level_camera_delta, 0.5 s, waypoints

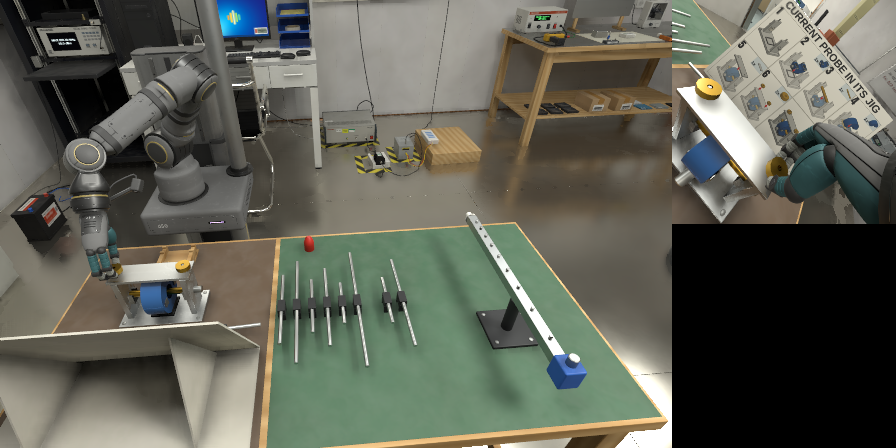R -450 502 543, 0 100 1, 17 1 -99, 20, tips 12 23 104, 17 56 105, 3 55 105. Base. Camera 637, -1 60 80, 100 2 0

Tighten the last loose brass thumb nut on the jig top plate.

R502501497500625501486t503511497i501491498m501497499
